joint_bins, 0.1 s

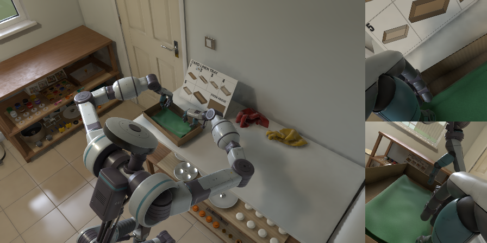R joints 109 18 -81 83 118 -45 -48, 725 243 838, -9 40 -91, -5 91 41, 29, tips 21 33 153, 30 83 155, 6 83 155. L joints 113 75 -78 103 77 -70 26, 720 471 857, -23 1 -97, -97 4 23, 16, tips 21 -41 153, 30 -77 154, 6 -78 154. Torso joints 305. Base. Camera -260 -816 2293, 47 53 -71, 71 -70 -6

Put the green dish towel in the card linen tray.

128 128 128 128 128 128 128 63 128 128 128 128 128 128 128 128 128 129 130 130 130 128 128 128 54 128 128 128 128 128 128 128 128 128 128 128 128 128
